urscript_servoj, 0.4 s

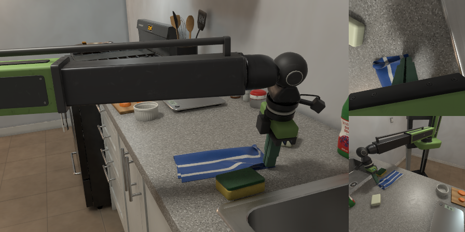R joints 61 332 17 -91 -4, 532 -699 22, 24 17 -96, -79 -54 -30, 2. Torso joints 677. Camera -285 -849 435, 84 42 -33, 43 -90 -5
servoj([1.0562, 0.332, 0.2988, -1.5941, -0.0783])
rq_move(250)
set_torso([0.677])

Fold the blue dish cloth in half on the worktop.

servoj([1.0643, 0.324, 0.3295, -1.5952, -0.0869])
rq_move(244)
